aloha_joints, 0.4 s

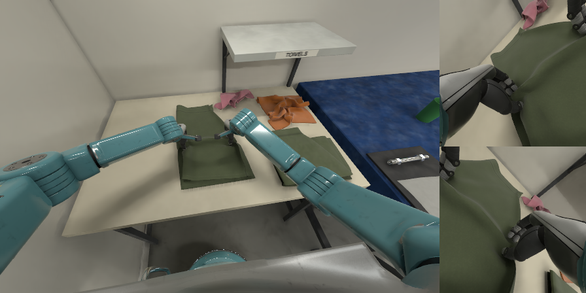R joints 44 13 -40 80 10 -72 37, 596 -117 18, 0 0 -100, 100 2 0, 27, tips 15 26 125, 21 68 126, 4 68 125. L joints 70 20 -85 78 30 -64 71, 594 85 18, 0 0 -100, -100 -2 0, 28, tips 15 -25 125, 21 -69 125, 4 -68 125. Torso joints 307. Base. Head -8 52. Camera 142 -10 555, 61 -8 -79, -14 -99 0
[1.215, 0.349, -1.482, 1.359, 0.527, -1.124, 1.237, 0.29, 0.015, -0.025, 0.125, 0.021, -0.069, 0.125, 0.004, -0.068, 0.125, 0.763, 0.219, -0.700, 1.403, 0.179, -1.249, 0.646, 0.28, 0.015, 0.026, 0.125, 0.021, 0.068, 0.126, 0.004, 0.068, 0.125, 0.307, 0.000, 0.000, 0.000, -0.139, 0.909]

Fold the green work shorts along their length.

[1.212, 0.347, -1.484, 1.351, 0.527, -1.119, 1.235, 0.63, 0.016, -0.009, 0.124, 0.021, -0.084, 0.125, 0.004, -0.084, 0.125, 0.762, 0.218, -0.701, 1.395, 0.179, -1.244, 0.645, 0.62, 0.015, 0.008, 0.123, 0.021, 0.083, 0.125, 0.005, 0.083, 0.125, 0.306, 0.000, 0.000, 0.000, -0.138, 0.909]
